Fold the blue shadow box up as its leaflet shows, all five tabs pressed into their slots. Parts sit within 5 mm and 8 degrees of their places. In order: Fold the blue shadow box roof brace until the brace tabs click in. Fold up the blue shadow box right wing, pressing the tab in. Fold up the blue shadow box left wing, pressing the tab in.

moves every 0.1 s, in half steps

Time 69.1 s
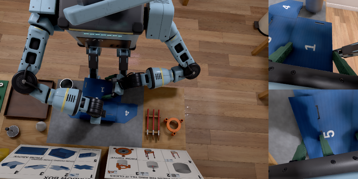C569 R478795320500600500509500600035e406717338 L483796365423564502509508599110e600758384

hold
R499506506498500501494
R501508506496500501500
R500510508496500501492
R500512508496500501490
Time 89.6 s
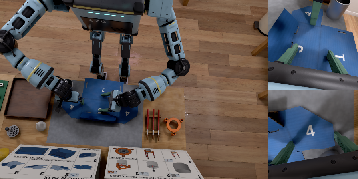C569 R440796341506600499401506509110e378711381 L480795342422562507509500600080e584755384

R509480498499500485500
R509476498500500484500
R509472498498500481500
R509472498499500479500
R509482498
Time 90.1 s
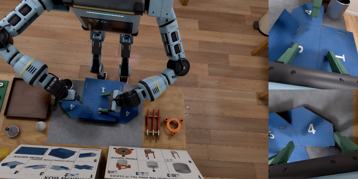C569 R440790341519598498402520509110e372710386 L480795342422563507509500600080e584755384

R509492498
hold
hold
R511488498500500492500
R513476499499500487500
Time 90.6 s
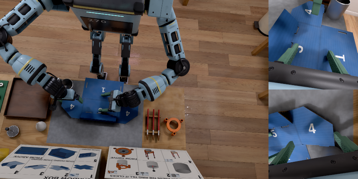C569 R440789341522598498403522509110e371710387 L480795342422563507509500600080e584755384

R513470497499500485500
R515470497499498485500e488490509
R519468498499498485500e490488508
R521466499499500485500
R523468497499500487500
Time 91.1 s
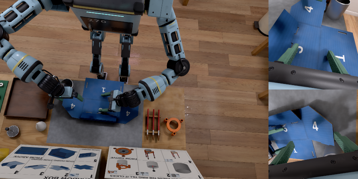C569 R443780341532595497406532509110e368707389 L480795342422563507509500600080e584755384

R525472500
R527474498
R529478499
R529480499
R529482499
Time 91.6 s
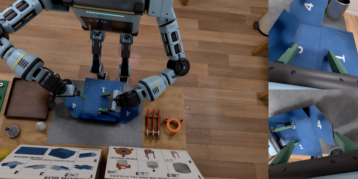C569 R447773340533594496406533508110e369704388 L480795342422563507509500600080e584755384

R529484499
R529488499500500498500
R521496499
R512502501
hold
hold
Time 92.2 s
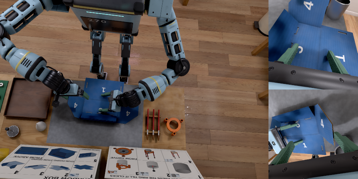C569 R452770340532595496406532508110e372703385 L480795342422562507509500600080e584755384

R496508501501500494500
R485514503502498492490
R470522503501500488500
R462528504501500488484
R456536504501500488500
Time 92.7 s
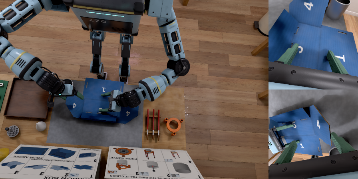C569 R445773341537593496407537508090e367706390 L480795342422562507509500600080e584755384

R458542503499500487490
R460544503499500487500e474520531
R463542502500500490490
R469542501499500494500
R477540501499500496500
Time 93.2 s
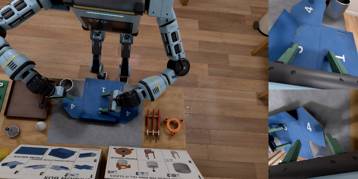C569 R435785342545589496411546507070e360712398 L480795342422562507509500600080e584755384

R488532499
R497524497500500498500
R500514498
hold
hold
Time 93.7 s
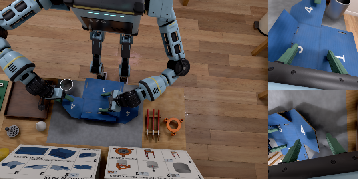C569 R434790342547588496412547507070e360715399 L480795342422562507509500600080e584755384

R515494497
R530486497
R530484495
R522486495500500500492
R515482497
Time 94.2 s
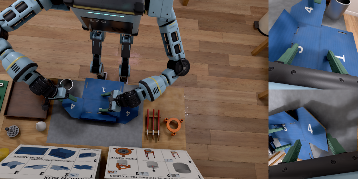C569 R439786341547588496412547507070e362714396 L480795342422562507509500600080e584755384

R513476497500500500482
R513474499
R516474500502500500490
R519480498508496500500
R521484497516494502492
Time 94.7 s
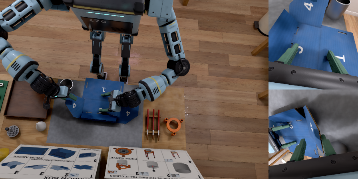C569 R443780341546589498412546507042e364711394 L480795342422563507509500600080e584755384

R524490495523490507500
R526496494528486511494
R526498494529486515500e564490445
R526502494530488519494e575490443
R522506493530490521500e580496447
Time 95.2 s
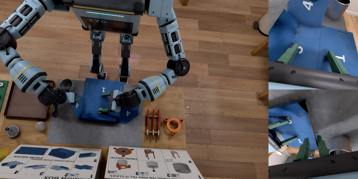C569 R449778340535590525406534508023e379710381 L480795342422563507509500600080e584755384

R519508490530492521495
R517510490530492521500
R516514491530494521500
R510516492530496521500
R506518491530496521500
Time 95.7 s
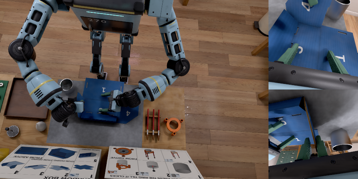C569 R453780338516585551401513509018e402712370 L480795342422563507509500600080e584755384

R506518491526498518500
R508514494521498517497
R505508497512498511500
R502506500505500505485
R498504500
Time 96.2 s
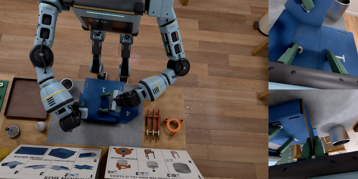C569 R455781337506577564400500509004e419717368 L480795342422562507509500600080e584755384

hold
hold
hold
hold
L507508504501498496490
L514496503
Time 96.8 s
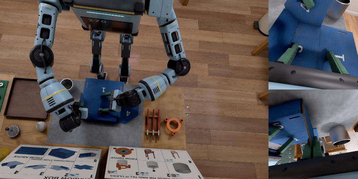C569 R455781337506577564400501509003e419717368 L481795342423563506508500600080e585755384

L516484502501500496500
L515474499499502498500
L516474500496504499500
L518476500494504499500
L520478501490508498500
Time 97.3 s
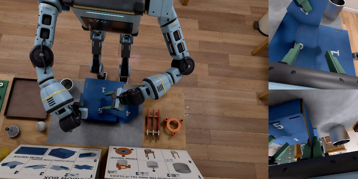C569 R455781337506577564400500509003e419717368 L486788342424565506511503599070e589751384

L523480499486510497500
L525484500483512494500
L527486500479516493500
L527490500477518495500
L527494498475520494500
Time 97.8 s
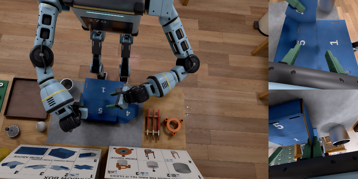C569 R455781337506577564400500509003e419717368 L493784342428569503525521594070e595747385

L527496498473520492500
L528498496471520491500
R498504501 L528498496471522491500
R497504503498500501500 L528498494473522492500
R497502503496500501500 L526496494475520492500
